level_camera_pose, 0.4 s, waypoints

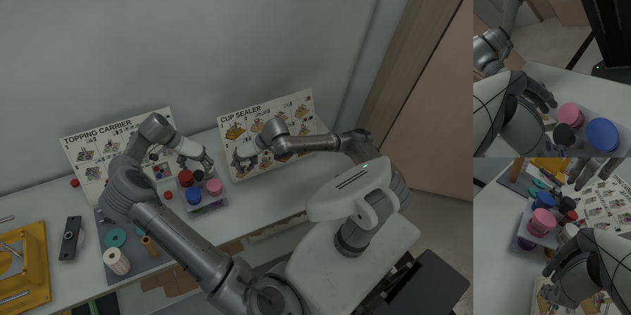R 27 1091 735, 0 100 0, -100 0 -9, 11, tips 16 37 134, 26 64 135, 7 64 135, -11 44 71. L -157 989 666, -1 100 1, -100 -1 7, 59, tips 12 -13 134, 26 -88 135, 6 -89 135, -11 -44 69. Base. Camera 1203, -1 81 59, 100 1 0
R507773434500600500400500491011t500500500i500500500m500500500r500500500 L461747416499600501400499507059t500500500i500500500m500500500r500500500 B500500500

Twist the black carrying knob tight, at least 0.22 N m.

Rt500499500 L453737404499600501400499507060r500500502
